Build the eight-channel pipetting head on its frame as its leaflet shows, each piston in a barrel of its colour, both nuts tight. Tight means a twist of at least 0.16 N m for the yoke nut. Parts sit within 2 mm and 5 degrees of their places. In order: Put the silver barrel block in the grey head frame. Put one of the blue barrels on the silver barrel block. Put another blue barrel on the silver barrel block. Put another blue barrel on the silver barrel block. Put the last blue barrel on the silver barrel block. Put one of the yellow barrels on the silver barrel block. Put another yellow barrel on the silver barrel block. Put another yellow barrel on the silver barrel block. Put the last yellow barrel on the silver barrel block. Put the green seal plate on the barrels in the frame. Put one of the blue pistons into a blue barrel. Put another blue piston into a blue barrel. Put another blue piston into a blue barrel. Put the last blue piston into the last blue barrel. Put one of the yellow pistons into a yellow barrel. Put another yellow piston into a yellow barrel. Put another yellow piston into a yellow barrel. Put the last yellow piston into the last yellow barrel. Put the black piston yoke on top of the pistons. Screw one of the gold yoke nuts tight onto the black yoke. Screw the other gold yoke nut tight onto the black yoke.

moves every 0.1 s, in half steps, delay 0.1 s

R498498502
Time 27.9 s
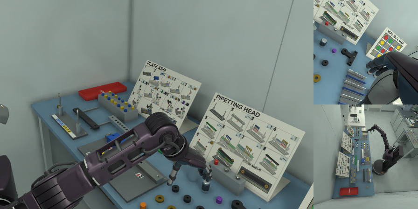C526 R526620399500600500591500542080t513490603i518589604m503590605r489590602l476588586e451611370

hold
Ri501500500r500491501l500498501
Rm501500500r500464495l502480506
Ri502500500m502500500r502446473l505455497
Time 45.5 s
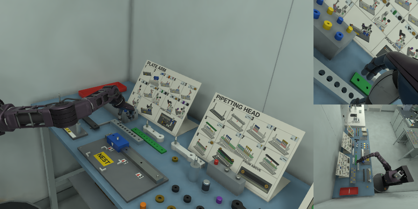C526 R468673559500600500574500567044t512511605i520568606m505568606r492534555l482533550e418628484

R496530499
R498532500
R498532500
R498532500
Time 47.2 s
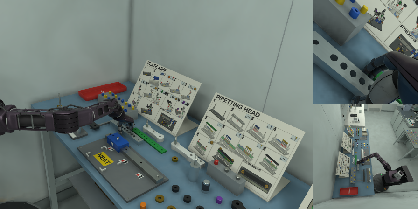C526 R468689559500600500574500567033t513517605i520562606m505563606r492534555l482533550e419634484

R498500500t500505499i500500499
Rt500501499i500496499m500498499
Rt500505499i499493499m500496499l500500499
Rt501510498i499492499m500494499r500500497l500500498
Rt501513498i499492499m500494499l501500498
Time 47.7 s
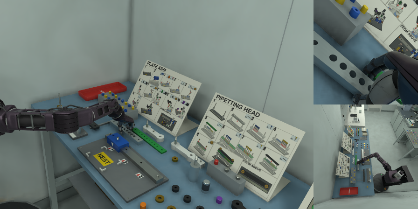C526 R468689559500600500574500567030t513519604i520561605m505562605r492534555l482533550e419634484

Rt501513497m500496499l501500498
Rt501512497r500500498l501500498
R498498500500498500500m500496499r500500498
R498492500r500500498l500500498
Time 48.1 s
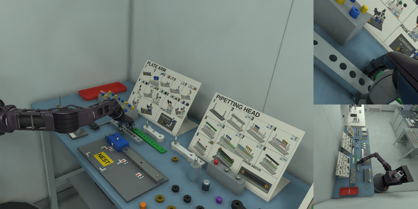C526 R468689559500600500574500568028t513520604i520560606m505561605r492534552l483533547e419634484

R498480502
R498464502r500500498l500500498e498482502
R496452501
R496456499500502500500
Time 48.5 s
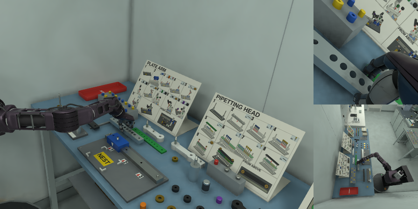C526 R468685559500600500573500568028t513520604i520560606m505561605r492534550l482533545e419633484

R496474499r500501498l500501499
hold
hold
R482472501
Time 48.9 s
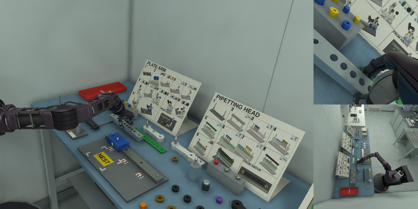C526 R468682559500600500574500567028t513520604i520560606m505561605r492535548l482534544e419631484

R465446505
R449416507500500498500
R436406509498500498500i499492498r499501499l500501499
R420410511498502498500e486458488
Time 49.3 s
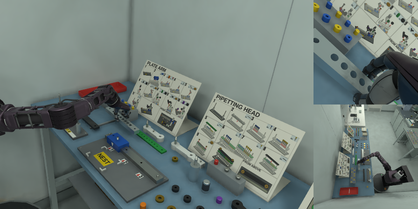C526 R461670560500600500574500567028t513520604i520560606m505561605r492535548l482534544e418628482

R405426513e487462492
R393442515498502500500e486462496
R385456516496502499500
R381462515496502497500e484456510
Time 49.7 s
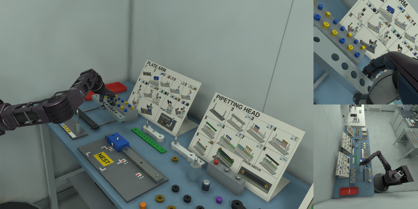C526 R442657562502600499575499566028t513520604i520560605m505561605r491536547l482535543e415620480

R378464517498502498500e478442515
R378464517498502500500e469426522
R380466517498502500500e458416528
R381468515498504500500e451416533
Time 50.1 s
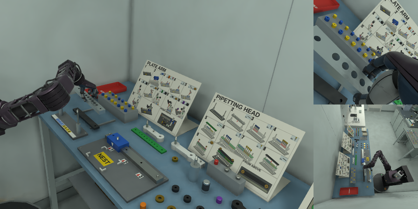C526 R419650566503600498576499565028t513520604i520560605m505561605r491536547l482535543e411609483

R383472516498504500500e454428538
R399482514498502500500e462446539
R422492511e471462534
R457498506498500500500
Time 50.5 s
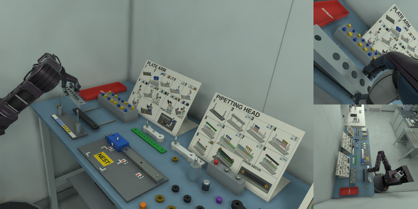C526 R398646569505600497577498564028t513520604i520560605m505561605r491536547l482535543e402594490

hold
hold
hold
hold
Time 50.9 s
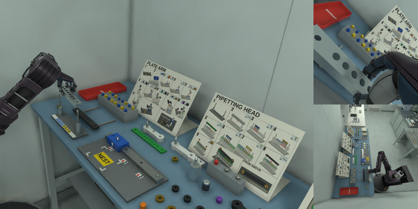C526 R394646569505600496577499564028t513520604i520560605m505561605r491536547l482535543e400592493

R496498501
hold
R496498501
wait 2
R498510500497500495500e489490507
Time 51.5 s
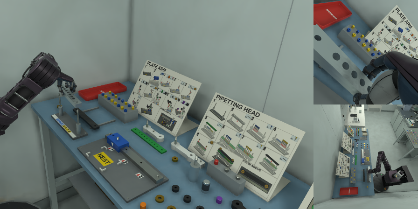C526 R394646569504600496577499564028t513520604i520560605m505561605r491536547l482535543e400592493

R498522498491500491500e480478515
R496530497490500488500e479478523
R496526497490502488500
R496516497
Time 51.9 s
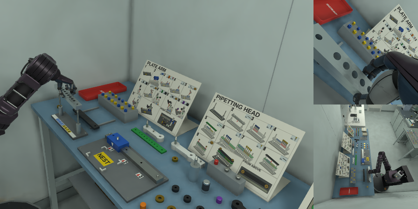C526 R394650569509599492577498564028t513520604i520560605m505561605r491536547l482535543e397588496

hold
R498498500
hold
hold
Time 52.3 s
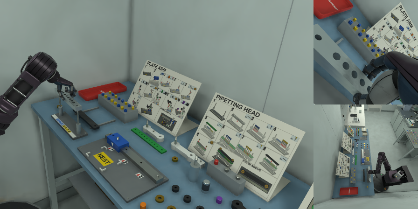C526 R394653568512599489577498563028t513520604i520560605m505561605r491536547l482535543e396588498

R496498501498500498500
R496498499497498495500
R496500499
R498502500
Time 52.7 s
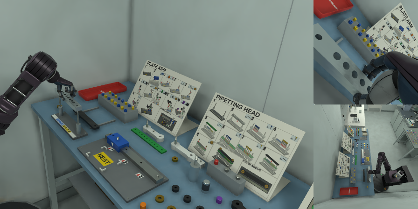C526 R394653568513598488577498564028t513520604i520560605m505561605r491536547l482535543e396587499

R498506500
R498510502
hold
hold
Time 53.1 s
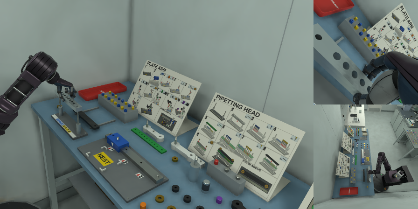C526 R394654568514598487577497564028t513520604i520560605m505561605r491536547l482535543e396588500

hold
hold
hold
R498504500498500500500
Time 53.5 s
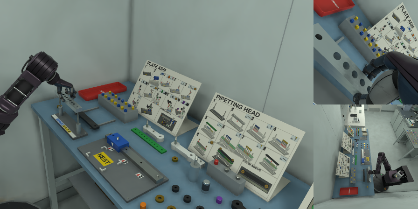C526 R394655568514598487577497564028t513520604i520560605m505561605r491536547l482535543e396588500

R498510500496500497500
R500510500
R502506500
R496502501m500495498r500501500
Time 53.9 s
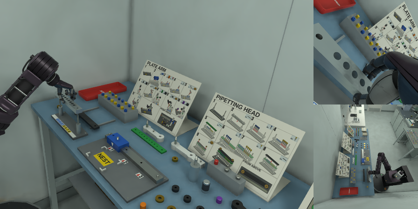C526 R395657568515598486577498564028t513520604i520560605m505561605r491536547l482535543e396588501

R490500501
R492500499
R497500495
R498500502t502511498
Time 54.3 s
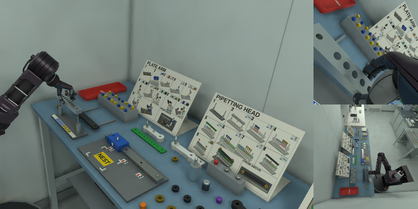C526 R394657568515598486577498564028t513520604i520560605m505561605r491536547l482535543e396588502

R499500506
R497500506
R498500500
hold
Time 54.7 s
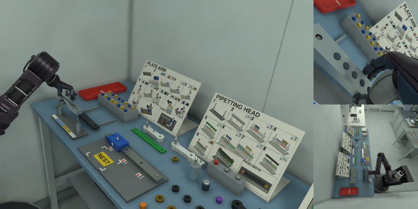C526 R394658568515598486577498564028t513520605i520560605m505560605r491536547l482535543e397588503

hold
hold
R496522499
R498546500498500502500
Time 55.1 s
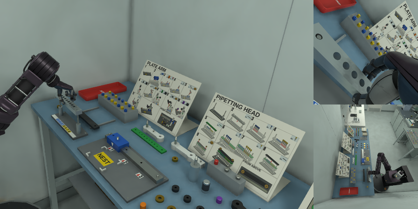C526 R394658568515598486577497564028t513520605i520560605m505560605r491536547l482535543e397589502

R498562502
R498560502498500502500e513520534
R496548499e508516527
R498530500e508512517
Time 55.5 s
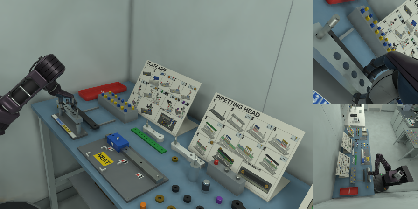C526 R394671568514598484577500564028t513520605i520560605m505561605r491536547l482535543e400592508

R498514500e505506507
Re502502502
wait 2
Rt500506499i500496500m500498500
R498498502500498500500t500501500i500500501m500499500
R502478502t500498500i500502500m500502500
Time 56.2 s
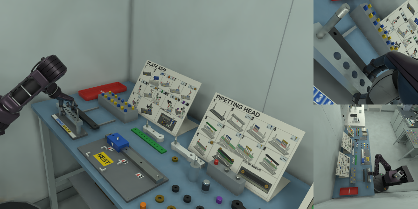C526 R394673568514598484577499564028t513520605i520560605m505561605r491536547l482535543e401594511

R514460504502500502500t500496500i500504500m500504500
R544460514503498505500t500492500i500507499m500508500r500500501l500500501
R577474525503496505500m500505500r500500503l501498502e524522457
R601488530505494505500r500499504l500498504e538544463
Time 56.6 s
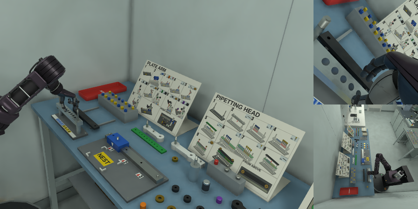C526 R398668569512598486576500565036t513516605i520564606m505564605r491536547l482535543e402594505

R604494533505494505500r500498506l500499503e545558470
R604496533507492505500t499500499l500500502e550570477
R605498531507492505500r500500503l501500504e540564486
R605498531507494505500r500500502e533560495
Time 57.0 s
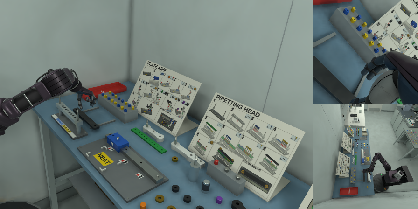C526 R421666576508599490572501569044t513511605i520568605m505567605r491534553l482533547e412607498

R605498531507494505500l501499502e525552506
R602496533507494505500l500500501
R602496533507492505500r500499501
R602496533507492505500
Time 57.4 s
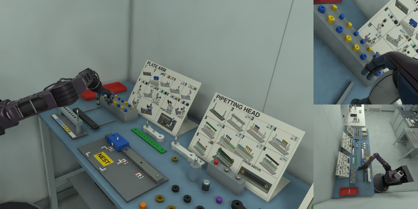C526 R440665582504600494570501572044t512511604i520568605m505567605r491534555l482533550e415614500

R599496530508494503500
R581498528508496503500
R562498521506496501500
R533498513
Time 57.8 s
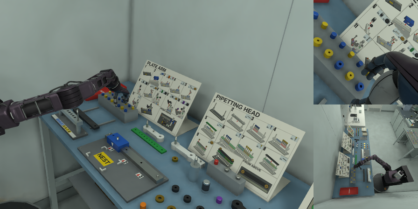C526 R460665587500600499566501575044t512511604i520568605m505567605r492534556l482533550e417621509

hold
hold
R496498501500500500500
hold
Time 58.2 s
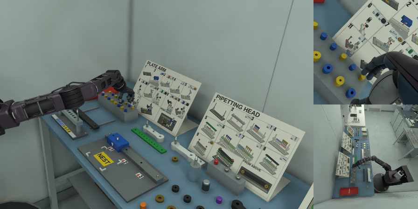C526 R464665589500600500566500576044t512511604i520568605m505567605r492534556l482533550e417623512

hold
hold
R496510499t500505500i500495500m500496500
R498524498
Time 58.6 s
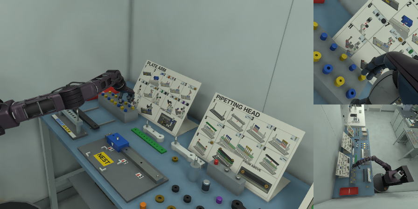C526 R464665589500600500566500576044t512511604i520568605m505567605r492534556l482533550e417623512

R498532498i500495500m500496500e503508494
R498532498t500504500i500495500m500496500e503506496
R498530498m500496500
R498528498t500499500i499500500m500501500
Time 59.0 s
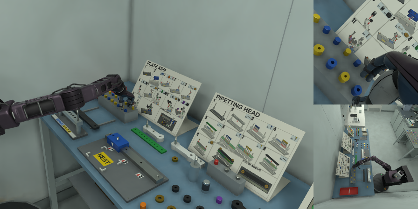C526 R465672589500600500566500576032t513516604i520561605m505562605r492534556l482533550e418625512

R498516500t501507499i499497499m500497499r500500499l500500499
R496506499t500502500i500499500m500499500r500501500l501500500
Rt501507500i500496500m500496500r500500499l500500499
Rt501513497i500493499m500493499r500500498l500500498
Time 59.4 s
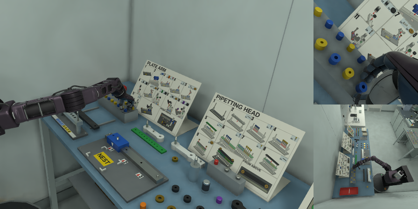C526 R465675589500600500566500576026t513520604i520559605m505560604r492534555l482533550e418627511

Rt500502500i500499500m500499500r500499500l500500501
Rt499495501i500503501m500502501r500500501l500500501
Rt499491502i500505501
Rt499496501i500493500m500491501
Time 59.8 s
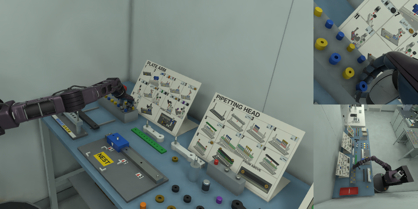C526 R465675589500600500566500576025t513521604i520559605m505559605r492533555l482533550e418627511

Rt500503500i500498500m500499500
Rt501508499i500496499m500498499r500500498l501500498
Rt500506500i500495500m500495500r500501500l501500500
Rt500504500i500495500m500495500r500500501
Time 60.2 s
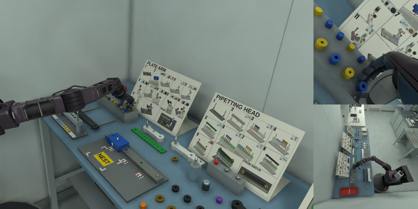C526 R465675589500600500566500576018t513524604i520554605m505556605r492534555l482533549e418627511

Rt499502500r500500501l500500501
Rt499500500
Rt500504499i500498499m500497499r500500499l500500499
Rt501506498r500500497l500500498
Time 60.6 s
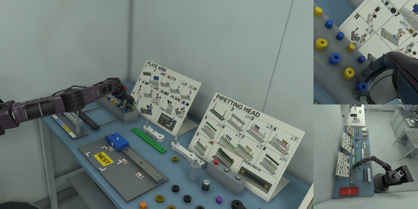C526 R465675589500600500566500576012t512525604i520550605m505551605r492534556l482533550e418627511

Rt501507498i500497499m500497499
R498492500l500500498
R498478500t500505499m500497499r500500498l500500498
R498458500r500500498
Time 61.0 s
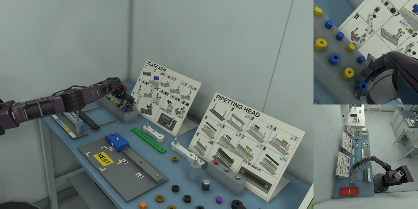C526 R465674589500600500566500576010t513527604i520550605m505550605r492534553l482533548e418627511

R496438501r500500498l500501498
R496430499
R496438499
R498456500r500501499
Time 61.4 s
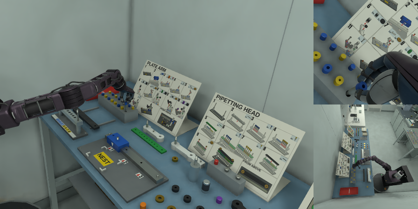C526 R465663589500600500566500575010t513527604i520550605m506550605r492534551l482534546e417623512

hold
hold
hold
R471496492500502500500
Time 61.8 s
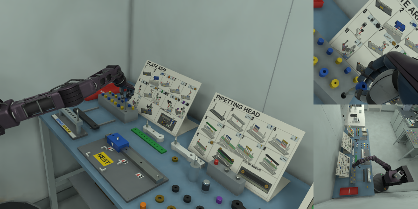C526 R465659589500600500566500575010t513527604i520550605m506550605r492534550l482534546e416621513

R440492483500504500500e497472453
R409486475500506498500e493462436
R391486470500506500500e491464436
R383488469500506500500e488468442
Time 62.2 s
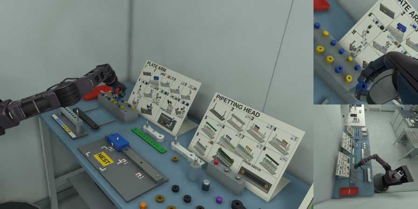C526 R452657585501600500568499574010t513527604i520550605m506550605r492534550l482534545e416617505

R379488469500506502500e487470452
R381488467500508502500e485472462
R379486467500508502500e484470469
R379488467498506502500e483470479
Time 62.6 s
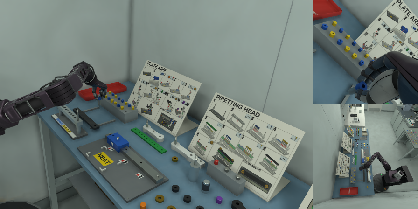C526 R429655579501600501571499570010t513527604i520550605m506550605r492534550l482534545e413610495

R381488469498506502500e480468487
R381488469498506502500e475462494
R383490469500506502500e464446501
R405502474500506500500e467450507
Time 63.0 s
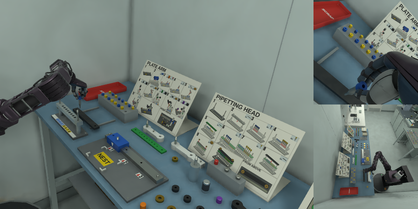C526 R405653573501600501574499567010t513527604i520550605m506550605r492534550l482534545e409604492

R432516482e478470513
R465530493498502502500
R486538498
R494550501
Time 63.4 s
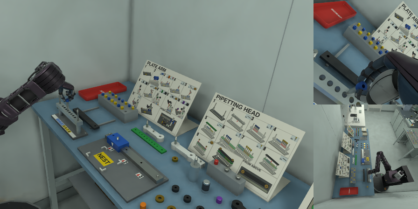C526 R394657570501600501576499565010t513527604i520550605m506550605r492534550l482534545e404597494

R496558501
R496556501
R498542502
R498522500
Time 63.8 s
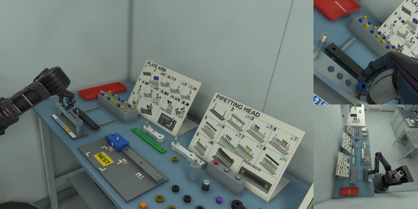C526 R393668570500600500576500565010t513527604i520550605m506550605r492534550l482534545e407600498

R498508500
hold
hold
Rt501502500i499499500m500498500
R498496502t500499500i500500501m500500501
